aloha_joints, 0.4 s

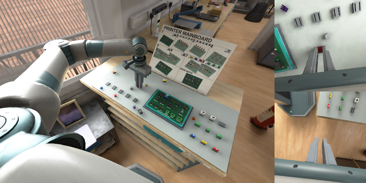R joints 109 74 -83 143 -66 101 -9, 343 -340 1088, 0 0 -100, 99 -16 0, 13. L joints 73 46 -79 108 -102 91 -134, 574 247 873, 0 0 -100, 25 97 0, 15. Torso joints 705. Base. Camera 123 33 1425, 56 28 -78, 45 -90 0
[1.267, 0.805, -1.386, 1.884, -1.781, 1.594, -2.339, 0.11, 1.903, 1.290, -1.447, 2.503, -1.155, 1.757, -0.155, 0.10, 0.705, 0.000, 0.000, 0.000]

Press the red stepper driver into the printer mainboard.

[1.315, 0.764, -1.368, 1.909, -1.744, 1.649, -2.269, 0.00, 1.903, 1.291, -1.447, 2.502, -1.155, 1.757, -0.156, 0.10, 0.705, 0.000, 0.000, 0.000]
